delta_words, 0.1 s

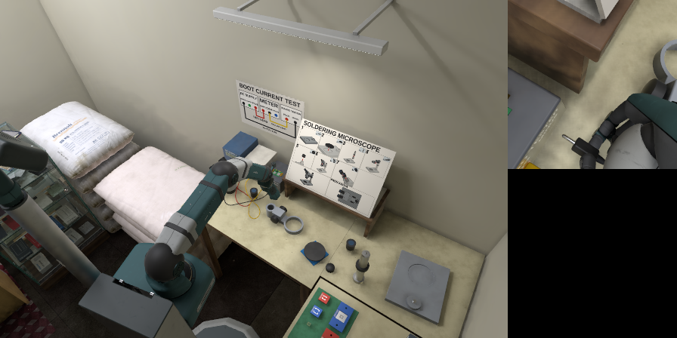R -46 1295 1068, -33 75 58, 59 64 -49, 0, tips 19 34 106, 19 54 108, 6 45 62. Base. Camera 2156, -7 72 69, 100 9 0

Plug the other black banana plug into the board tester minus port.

R right 5 down 6 away 5 tipaway 0 close 1t503519489i504481487m500500500 B500500500
